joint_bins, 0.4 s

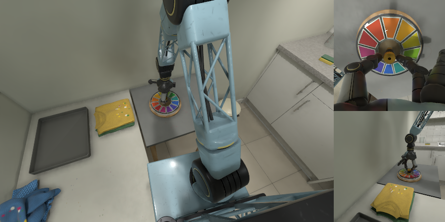R joints -11 31 -6 120 6 30 25, 613 52 77, 0 0 -100, 91 -42 0, 37, tips 0 -31 176, 30 125 157, 0 28 179, -30 125 157. Torso joints 505. Camera 10 187 825, 55 -13 -83, -23 -97 0

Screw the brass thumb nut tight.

128 128 128 128 128 128 128 44 128 132 128 128 128 128 128 124 128 128 128 128 128
